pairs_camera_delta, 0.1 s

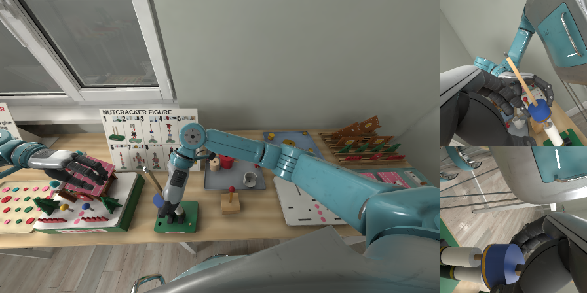R -162 162 448, -53 56 64, -2 75 -67, 48, tips 15 16 124, 24 78 125, 6 79 125. L -342 99 399, 54 69 48, -84 43 32, 43, tips 15 -18 124, 24 -76 126, 7 -76 126. Base. Head -16 48. Camera 624, 0 -67 -74

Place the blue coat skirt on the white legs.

R: position x=+0 y=+0 z=+1 rotation rx=+0.0 ry=+0.2 rz=+0.2 grip=-15 thumb thumb_x=+0 thumb_y=+20 thumb_z=-4 index index_x=-1 index_y=-11 index_z=-2 middle middle_x=+0 middle_y=-10 middle_z=-2 | L: position x=+0 y=+0 z=+0 grip=-1 thumb thumb_x=+0 thumb_y=+0 thumb_z=+0 | base forward=+0 left=+0 turn_left=+0.0
